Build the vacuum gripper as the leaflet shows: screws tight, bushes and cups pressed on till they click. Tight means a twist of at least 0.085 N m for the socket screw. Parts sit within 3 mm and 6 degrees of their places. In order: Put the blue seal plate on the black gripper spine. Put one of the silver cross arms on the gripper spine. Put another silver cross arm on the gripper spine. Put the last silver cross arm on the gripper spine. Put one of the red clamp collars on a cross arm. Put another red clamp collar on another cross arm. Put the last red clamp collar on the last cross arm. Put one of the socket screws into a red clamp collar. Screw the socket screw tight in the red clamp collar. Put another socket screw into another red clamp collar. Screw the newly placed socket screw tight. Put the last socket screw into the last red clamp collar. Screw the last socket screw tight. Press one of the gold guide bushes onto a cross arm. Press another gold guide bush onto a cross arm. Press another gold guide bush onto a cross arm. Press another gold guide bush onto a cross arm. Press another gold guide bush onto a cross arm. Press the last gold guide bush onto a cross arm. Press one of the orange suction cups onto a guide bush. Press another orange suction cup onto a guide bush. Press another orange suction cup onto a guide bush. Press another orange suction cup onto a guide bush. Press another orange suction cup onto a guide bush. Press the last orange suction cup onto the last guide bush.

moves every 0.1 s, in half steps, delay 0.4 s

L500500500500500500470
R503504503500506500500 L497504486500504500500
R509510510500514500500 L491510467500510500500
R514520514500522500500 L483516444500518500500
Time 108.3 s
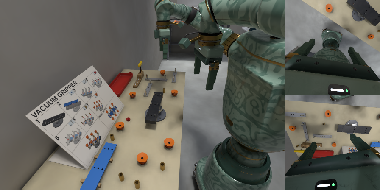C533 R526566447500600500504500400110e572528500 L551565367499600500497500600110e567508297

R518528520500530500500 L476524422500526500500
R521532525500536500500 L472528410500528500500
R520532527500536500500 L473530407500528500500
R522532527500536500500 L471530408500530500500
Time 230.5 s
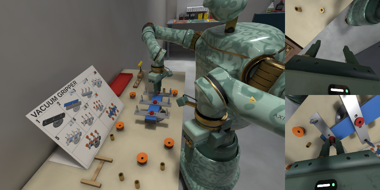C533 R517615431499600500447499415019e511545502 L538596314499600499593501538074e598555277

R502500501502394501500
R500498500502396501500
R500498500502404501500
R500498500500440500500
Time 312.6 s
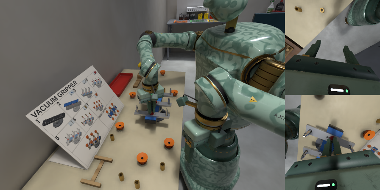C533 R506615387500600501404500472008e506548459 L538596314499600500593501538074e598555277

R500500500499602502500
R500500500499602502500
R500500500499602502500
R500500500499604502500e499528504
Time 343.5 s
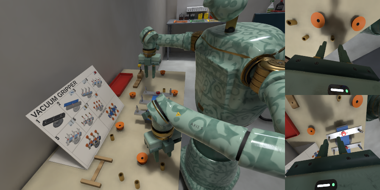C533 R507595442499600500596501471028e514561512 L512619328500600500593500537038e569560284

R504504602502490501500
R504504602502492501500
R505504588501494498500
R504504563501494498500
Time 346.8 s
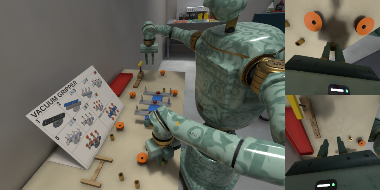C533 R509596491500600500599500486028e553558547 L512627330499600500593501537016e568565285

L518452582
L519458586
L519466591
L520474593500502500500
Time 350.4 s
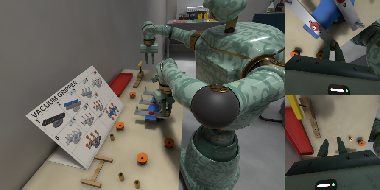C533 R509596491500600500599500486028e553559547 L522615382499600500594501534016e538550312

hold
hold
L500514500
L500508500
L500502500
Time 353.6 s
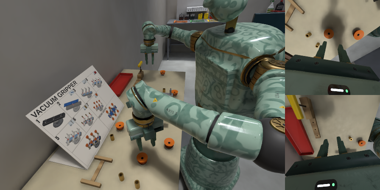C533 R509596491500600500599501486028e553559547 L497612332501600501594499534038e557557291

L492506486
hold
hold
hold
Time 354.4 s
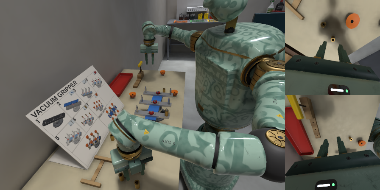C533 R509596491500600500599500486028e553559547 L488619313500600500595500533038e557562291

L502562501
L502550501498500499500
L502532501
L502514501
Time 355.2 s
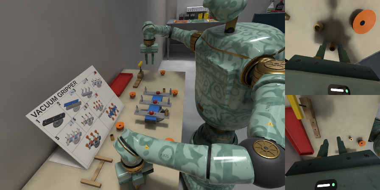C533 R509596491500600500599500486028e553559547 L489636313500600500594500533038e557570292

hold
hold
hold
L500494500
L502474501
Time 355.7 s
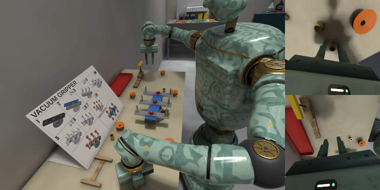C533 R509596491500600500599500486028e553559547 L489636313500600500594500533020e557570292

L504452506
L511430521
L519416539
L529420560
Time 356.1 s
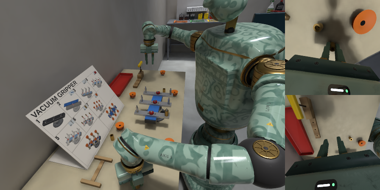C533 R509596491500600500599500486028e553559547 L489635313500600500595500533017e557570292

L535432573
L538442581e491458507
L540450586
L543456591
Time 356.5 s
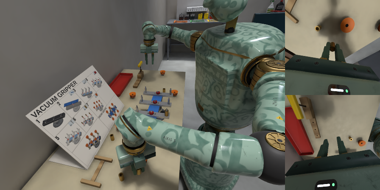C533 R509596491500600500599500486028e553559547 L492619320499600499594501533017e558564291

L542462593501500496500
L543468595
L543472595
L545474596
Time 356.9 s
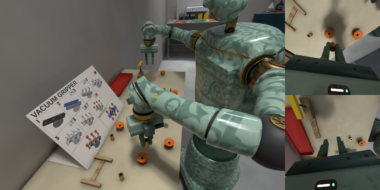C533 R509596491500600500599500486028e553559547 L499607338499600499594501533017e556555292

L545476596
L543480595
L544484598
L544488598501498498500
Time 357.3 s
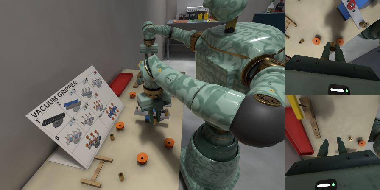C533 R509596491500600500599500486028e553559547 L508600359500600499594501533017e550547298

L544492598
L545498596
L543504591
L531514570
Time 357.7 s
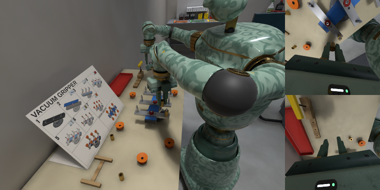C533 R509596491500600500599500486028e553559547 L518596380500600499594501533017e542540310

L520518544
L509512521
hold
L502500501
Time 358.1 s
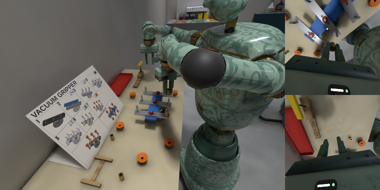C533 R509596492500600500599500486028e553559547 L526597400500600499594500533017e534534327

hold
hold
L500518500
L498536499501500503500
L498536499
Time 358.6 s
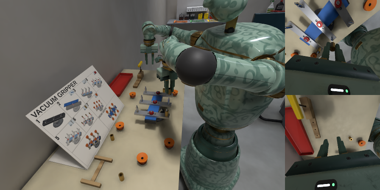C533 R509596491500600500599500486028e553559547 L528599404500600500594500533017e532535333

L501528498
L503522499
L500520500e494522498
L500524500
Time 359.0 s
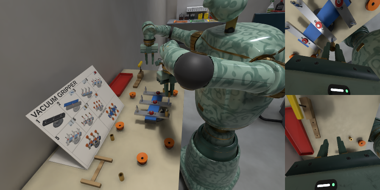C533 R509596492500600500599500486028e553559547 L528604404499600500594500533017e531537333

L500530500
L502528501
L503524499
L501522498
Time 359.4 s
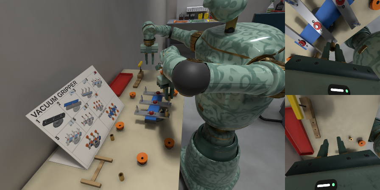C533 R509596492500600500599500486028e553559547 L527609404499600501594501534017e530542333

L501520498
hold
hold
hold
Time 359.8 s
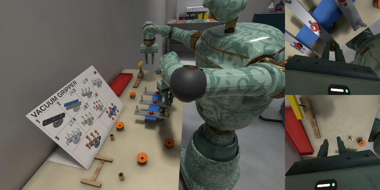C533 R509596491500600500599501486028e553559547 L528615404499600501594501534017e528547333

hold
L500512500
L501506498
L501500498
L501496498
hold
L500494500
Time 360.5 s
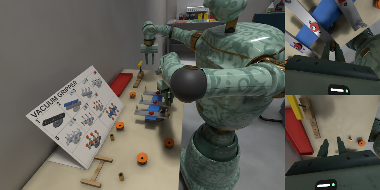C533 R509596491500600500599500486028e553559547 L528615404499600501594501534017e528547333

hold
hold
L500494500500500500521
hold
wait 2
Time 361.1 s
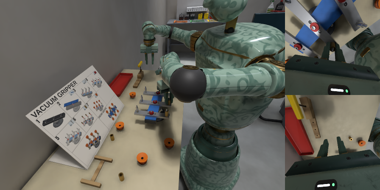C533 R509596491500600500599500486028e553559547 L528615404499600501594501534017e528547333

L503490499
L503468499
L498448493
L491438484
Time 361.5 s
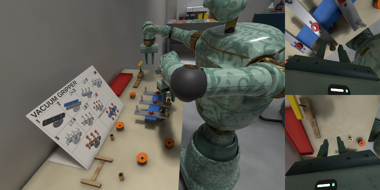C533 R509596491500600500599500486028e553559547 L527614404499600501594501534038e529546333

L475448463
L456468434
L444484415
L441496412
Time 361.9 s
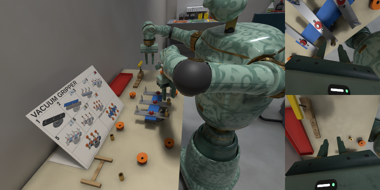C533 R509596492500600500599500486028e553559547 L527606403499600501594501533038e530541332

L443502412498502499500e526530442
L443506412
L441512412
L441516412
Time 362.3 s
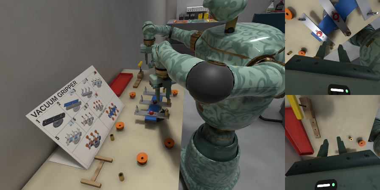C533 R509596491500600500599500486028e553559547 L517600388499600501594500533038e536539320

L441516412
L441518412
L441520414499500502500
L441520414
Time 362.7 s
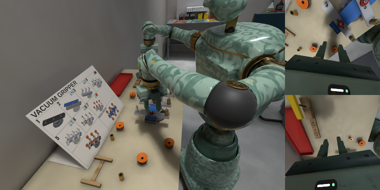C533 R509596491500600500599500486028e553558547 L504601368500600501595500533038e542545308

L443524412
L443528414
L442532416499500504500
L445536419
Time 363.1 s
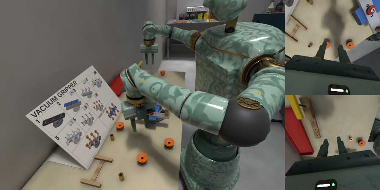C533 R509596491500600500599501486028e553558547 L492606348500600501595499533038e546551302

L455536432
L470536455
L483526477
hold
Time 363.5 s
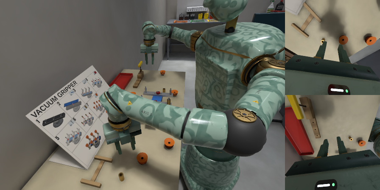C533 R509596491500600500599501486028e553558547 L479612329500600501595500533038e546557301

L500502500497500501500
hold
hold
L499516502
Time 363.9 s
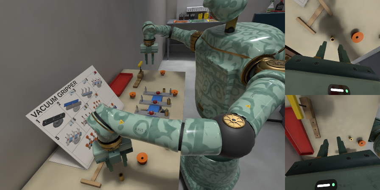C533 R509596491500600500599500486028e553558547 L474618320500600501595500533038e544562303

L499534502
L502550501
L502560501
L500554500
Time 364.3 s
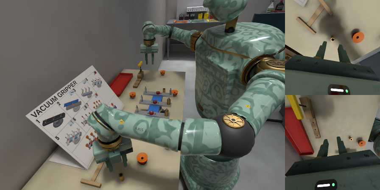C533 R509596491500600500599500486028e553558547 L474619320500600500595500533038e544562303

L500540500
L502528501
L502520501
hold
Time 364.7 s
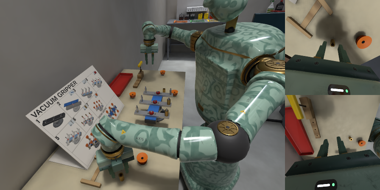C533 R509596491500600500599500486028e553558547 L474631321500600500595500533038e544568304

L500502500
hold
L500498500502500501500
hold
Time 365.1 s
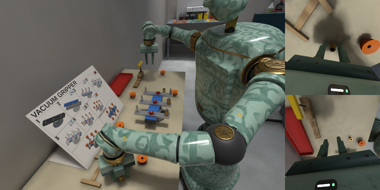C533 R509596491500600500599500486028e553558547 L474637321500600500595500533038e544572305

hold
L502500501500500500462
hold
hold
hold
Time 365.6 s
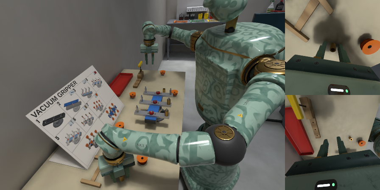C533 R509596491500600500599500486028e553558547 L474637321500600500595500532038e544572305

L501494498
L502476501
L502454505
L506430519
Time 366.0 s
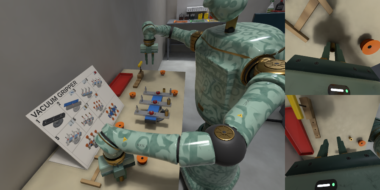C533 R509596491500600500599500486028e553558547 L474637321500600500595500532016e544572305

L508416535
L514420554e492450503
L518430571
L518442582501498498500
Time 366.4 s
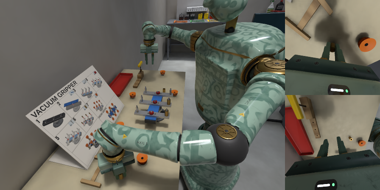C533 R509596491500600500599500486028e553558547 L474632321499600500595500532016e544570304

L519452591
L520460595
L522466596
L522472596
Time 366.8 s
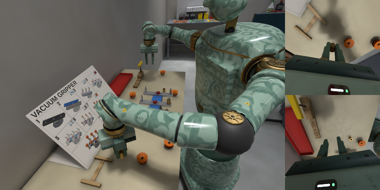C533 R509596491500600500599500486028e553558547 L476615332499600500595501533016e543560304

L521476598
L521480598501498498500
L523482598
L521486598500500500500
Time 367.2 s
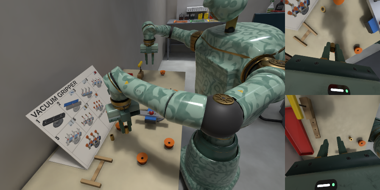C533 R509596491500600500599500486028e553558547 L480606353499600500594501533016e539553310

L519490592
L516492572
L511496549
L506498524
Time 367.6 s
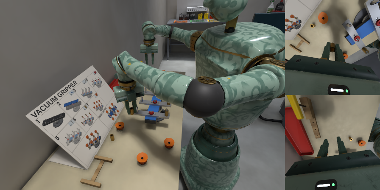C533 R509596491500600500599500486028e553558547 L484601375500600500594500534016e533548321

hold
hold
hold
hold
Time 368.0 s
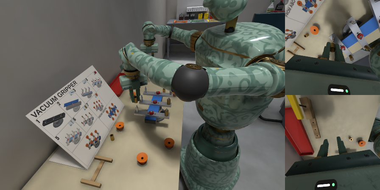C533 R509596492500600500599500486028e553558547 L487600391499600500594501534016e529545332

L503518499502500501500
L501534496
L501536496503500499500
L501530498
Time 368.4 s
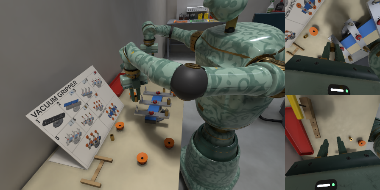C533 R509596491500600500599500486028e553558547 L487600392499600500594501534016e529545333

L500522500
L502518501
L502524501
L500530500
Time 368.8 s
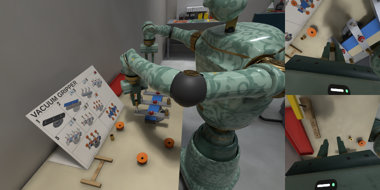C533 R509596491500600500599500486028e553558547 L488606392500600502594500534016e529549331

L500528500
L502524501
L503520499
L503520499
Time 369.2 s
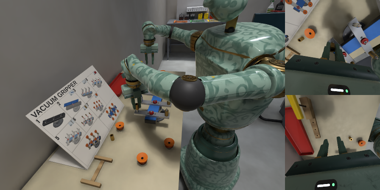C533 R509596491500600500599500486028e553558547 L488612392500600502594500534016e528553331

L503522499500500500500
L502520501
hold
hold
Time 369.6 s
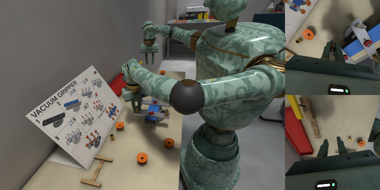C533 R509596491499600500599501486028e553558547 L487615392499600502594500534016e528556331

L502514501
L502506501
L502500501
L502494501
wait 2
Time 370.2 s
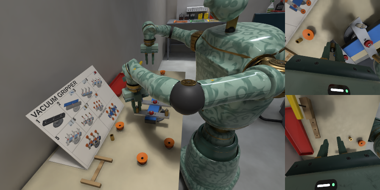C533 R509596491500600500599500486028e553558547 L487616392499600502594501534016e528556331

hold
R502500501500500500510 L502494501501500498522
hold
L503494499500500500500
L501500498
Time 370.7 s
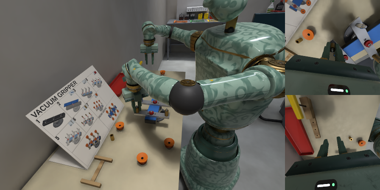C533 R509596491500600500599500486028e553558547 L487616392499600502594501534016e528556331

R498500489500496500500 L500490500
R493502474500490500500 L502470501
R487504455500480500500 L503450497
R484506434500472500500 L505438491
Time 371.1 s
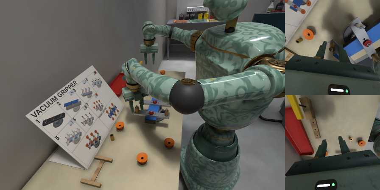C533 R509596492500600500599500486038e553558547 L488615392499600502594500534038e528555331

R485508422500468500500 L516438474
R489508417500466500500 L534444449
R496508415500466500500 L546456430
R502508415499466502500 L554472420499500497500
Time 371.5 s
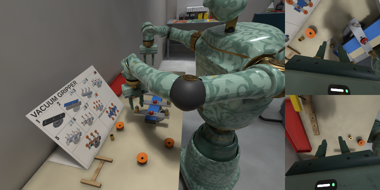C533 R507597486500600500600500494038e547559544 L488609392499600502594500534038e529551331

R508508417499466502500 L557482417
R513508419500466500500 L557488417
R518508419500466500500 L556494414
R524508419498466499500 L558496415
